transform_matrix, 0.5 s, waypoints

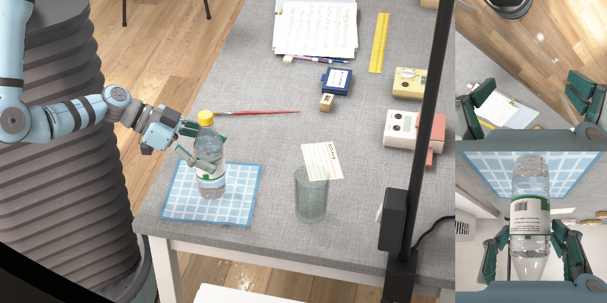R 292 -456 111, 66 -56 -50, 64 76 0, 75. L 552 212 244, 0 0 -100, 0 100 0, 120. Camera -181 -1460 1081, 34 67 -66, 87 -49 -5
right matrix: -0.382 0.644 0.663 0.292 0.318 0.765 -0.560 -0.456 -0.868 -0.004 -0.497 0.111; gripper: 0.075
left matrix: -1.000 0.000 0.000 0.552 0.000 1.000 0.001 0.212 0.000 0.001 -1.000 0.244; gripper: 0.120

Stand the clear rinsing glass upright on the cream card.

right matrix: -0.384 0.645 0.661 0.292 0.319 0.764 -0.560 -0.456 -0.867 -0.004 -0.499 0.110; gripper: 0.108
left matrix: -1.000 0.000 0.000 0.552 0.000 1.000 0.001 0.212 0.000 0.001 -1.000 0.243
